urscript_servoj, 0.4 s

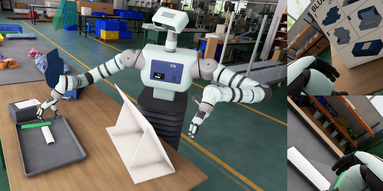R joints 18 56 6 98 60 -103 82, 490 -525 879, -1 0 -100, 71 -70 -1, 44, tips 12 11 104, 18 68 105, 3 68 105. L joints 56 73 -48 129 77 -78 72, 461 192 942, 0 0 -100, -93 38 0, 32, tips 12 -17 104, 18 -61 105, 4 -62 105. Torso joints 230. Base. Camera 1299 93 1462, -90 -16 -40, -22 97 10
servoj([0.3076, 0.9741, 0.0988, 1.7153, 1.0518, -1.7994, 1.4358]) # right
rq_move(114) # right
set_thumb([0.012, 0.011, 0.104]) # right
set_index([0.018, 0.068, 0.105]) # right
set_middle([0.003, 0.068, 0.105]) # right
servoj([0.9801, 1.2749, -0.8453, 2.2514, 1.3510, -1.3645, 1.2518]) # left
rq_move(154) # left
set_thumb([0.012, -0.017, 0.104]) # left
set_index([0.018, -0.061, 0.105]) # left
set_middle([0.004, -0.062, 0.105]) # left
set_torso([0.230])
set_base([0.000, 0.000, 0.0000])

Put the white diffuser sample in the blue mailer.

servoj([0.4051, 0.8910, -0.0211, 1.5625, 0.9003, -1.6525, 1.3748]) # right
rq_move(113) # right
set_thumb([0.013, 0.010, 0.104]) # right
servoj([0.9790, 1.2770, -0.8442, 2.2539, 1.3510, -1.3634, 1.2525]) # left
set_thumb([0.013, -0.017, 0.104]) # left
set_index([0.017, -0.062, 0.105]) # left
set_base([0.000, 0.000, 0.0002])
